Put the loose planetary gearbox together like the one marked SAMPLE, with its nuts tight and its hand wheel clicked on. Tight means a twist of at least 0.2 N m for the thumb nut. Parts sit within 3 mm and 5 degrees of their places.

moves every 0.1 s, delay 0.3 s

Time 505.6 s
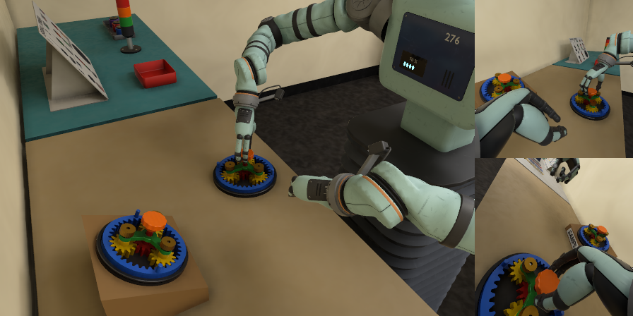C537 R505635439500600501476501403040t513511605i518563605m503563605e527590533 L533615381511573567599500484003t512472604i513449605m505463562e619588319

R501500500t501510499i499492499m500494499
R501501500
R501501500
R500502501t500512498
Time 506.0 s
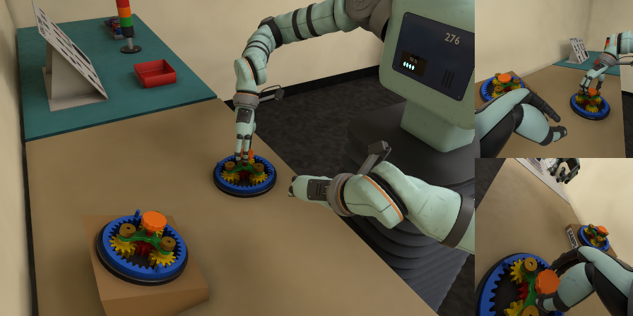C537 R505635439500600501476501403037t513512604i518562605m503562605e527590533 L533615381511573567599500484003t512472604i513449605m505463562e619588319

R500502501t500513498i500491498
R500503501t500515498i500490498
Rt500516498m501494499
R500499501
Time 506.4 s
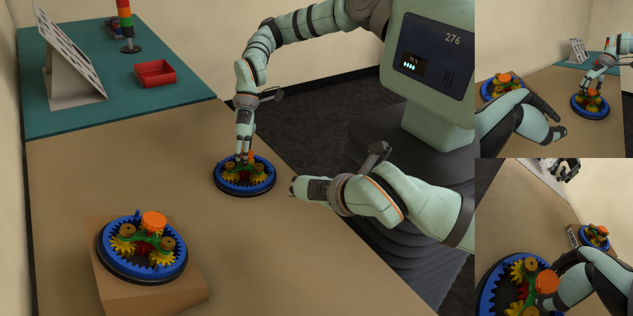C537 R505635438500600501476501403037t513512604i518562605m503561605e527590533 L534615381511573567599500484003t512472604i513449605m505463562e619588319

R501499501
hold
hold
hold
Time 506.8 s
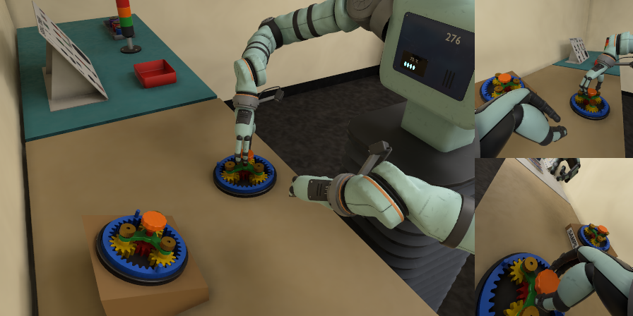C537 R505635438500600501476501403037t513512605i518561605m504561605e527590533 L533615381511573567599500484003t512472604i513449605m505463562e619588319

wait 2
R501499501
R501498501
R501497501
Rt500510499i499493499m500495499
R501497500
R501496500
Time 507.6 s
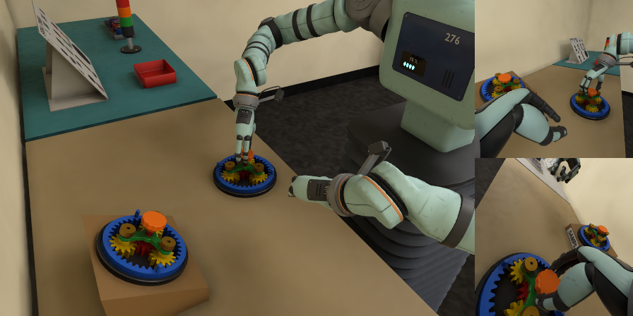C537 R505635438500600501476501403037t513512605i518561605m504561606e527590533 L533615381511573567599500484003t512472604i513449605m505463562e619588319

hold
R501496500t501513498i500492498m500495498
Rt501515498i500491498m500494498
R502495501t501516497i500490498
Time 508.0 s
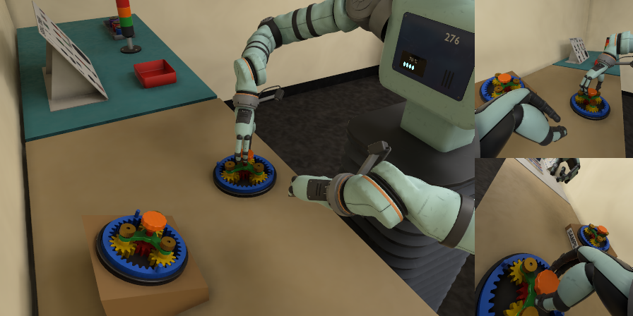C537 R505635438500600501476501403037t513512605i518561606m503561606e527590533 L533615381511573567599500484003t512472604i513449605m505463562e619588319

hold
R501497500
hold
hold
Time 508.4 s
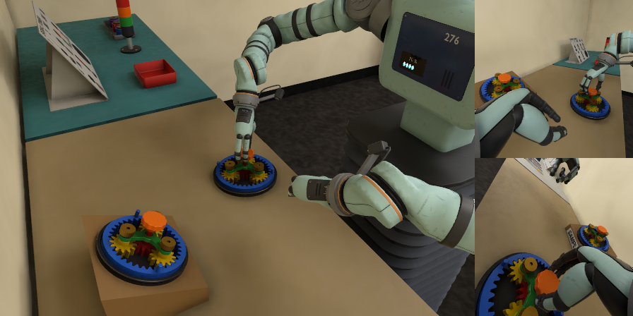C537 R505634439500600501476501403037t513512605i518561606m503561606e527589533 L533615381511573567599500484003t512472604i513449605m505463562e619588319

hold
hold
hold
R502498501
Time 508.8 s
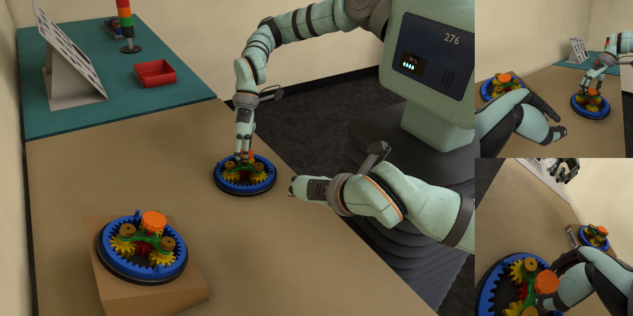C537 R505634438500600501476501403037t513512605i518561606m503561606e527590533 L533615381511573567599500484003t512472604i513449605m505463562e619588319

R501499501t500513498i499492498
R501499500t500508499i499495499m501496499
Rt500503500i500498500m500499500
R501497500t501500500i500501500m500501500
R501496500t500499500i500501500m500502500
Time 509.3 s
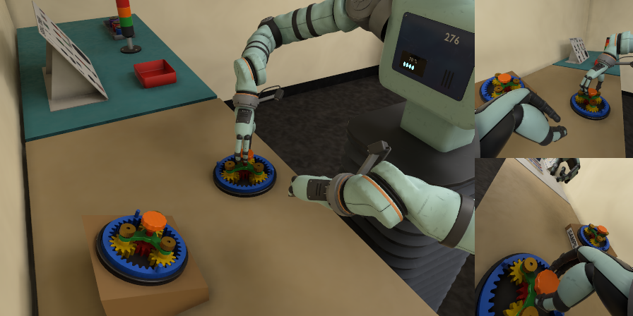C537 R505635439500600501476501403038t513511605i518561606m503561606e527590533 L533615381511573567599500484003t512472604i513449605m505463562e619588319

R501495500t500499500i500502500m500502500
R501495501t500498500i500502500m500502500
R501492501t500495500i500507500m500507500
R501483503t500492500i500511500m500511500
R501472507t500495500
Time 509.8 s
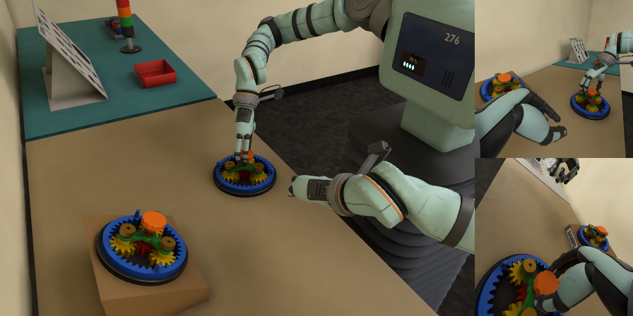C537 R505634438500600501476501403041t513509605i518563606m503563606e527589533 L533615381511573567599500484003t512472604i513449605m505463562e619588319

R500463515t500498500
R500458522
R498457527
R495460528
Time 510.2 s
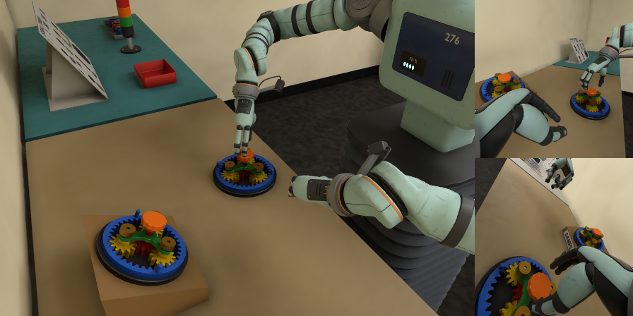C537 R505625441500600501476501403058t513503605i518574606m503574606e526581537 L533615381511573567599500484003t512472604i513449605m505463562e619588319

R493465526
R494470522
R496478515
R497485509
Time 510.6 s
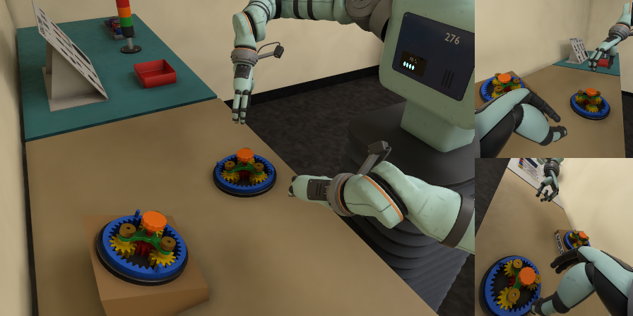C537 R504609451500600501476500403059t513503605i518574606m503574606e529568544 L533615381511573567599500484003t512472604i513449605m505463562e619588319

R498492505
R500495503
hold
hold
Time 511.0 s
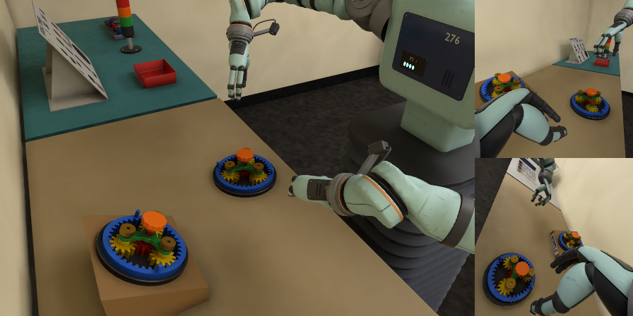C537 R501600458500600500476500403059t513503605i518574606m503575606e533559549 L533615381511573567599500484003t512472604i513449605m505463562e619588319

hold
hold
hold
hold
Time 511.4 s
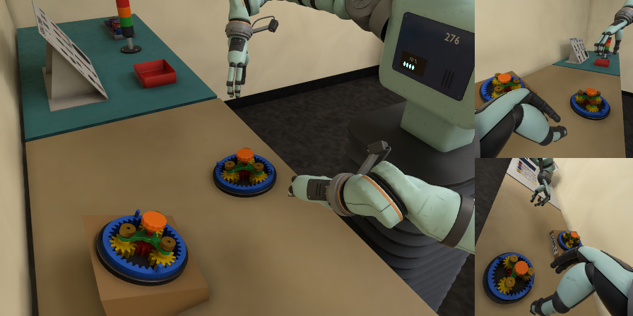C537 R501599459500600501476501403059t513503605i518574606m503575606e533558549 L533615381511573567599500484003t512472604i513449605m505463562e619588319

hold
hold
hold
hold
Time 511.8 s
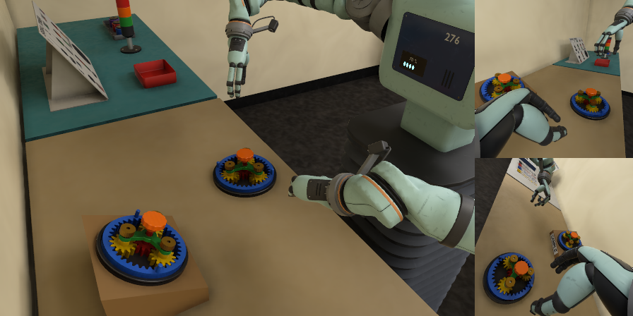C537 R501599459500600501476501403059t513503605i518574606m503575606e533558549 L533615381511573567599500484003t512472604i513449605m505463562e619588319

hold
hold
hold
hold
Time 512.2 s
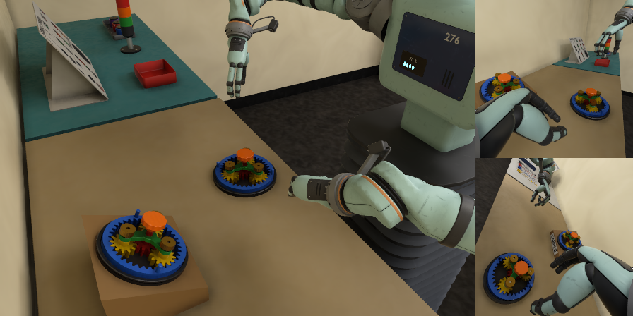C537 R501599459500600501476501403059t513503605i518574606m503575606e533558549 L533615381511573567599500484003t512472604i513449605m505463562e619588319

done
